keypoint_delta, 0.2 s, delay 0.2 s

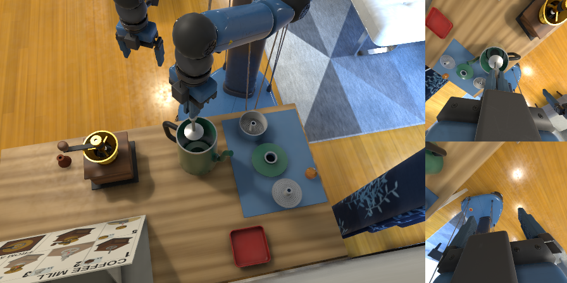R -183 743 614, 0 100 0, -96 0 28, 94. L -33 640 375, -5 100 -6, -72 0 69, 8. Base. Camera 1739, 2 91 42, 100 -2 0

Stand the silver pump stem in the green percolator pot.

R500500500 L505529499505499495493499505 B500500500
